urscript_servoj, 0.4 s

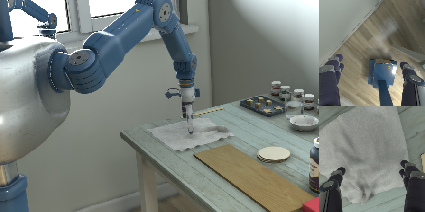R joints 120 21 81 -16 -36 -26, 593 -368 40, 3 0 -100, 94 34 3, 126, tips 0 -72 147, 12 73 146, -12 73 146. L joints 127 0 66 0 -60 90, 658 226 187, 0 0 -100, 0 -100 0, 126, tips 0 75 145, 12 -74 147, -12 -74 147. Torso joints 687. Camera -1117 -874 759, 88 32 -34, 31 -95 -8
servoj([2.0952, 0.3662, 1.4064, -0.2736, -0.6304, -0.4577]) # right
rq_move(0) # right
set_thumb([0.000, -0.072, 0.147]) # right
set_index([0.012, 0.073, 0.146]) # right
set_middle([-0.012, 0.073, 0.146]) # right
servoj([2.2233, -0.0001, 1.1582, -0.0017, -1.0484, 1.5728]) # left
rq_move(0) # left
set_thumb([0.000, 0.075, 0.145]) # left
set_index([0.012, -0.074, 0.147]) # left
set_middle([-0.012, -0.074, 0.147]) # left
set_torso([0.687])

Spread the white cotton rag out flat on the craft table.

servoj([2.0884, 0.3689, 1.3808, -0.2587, -0.6489, -0.4612]) # right
rq_move(37) # right
set_thumb([0.000, -0.061, 0.146]) # right
set_index([0.012, 0.060, 0.146]) # right
set_middle([-0.012, 0.060, 0.146]) # right
servoj([2.2221, -0.0005, 1.1567, -0.0016, -1.0487, 1.5730]) # left
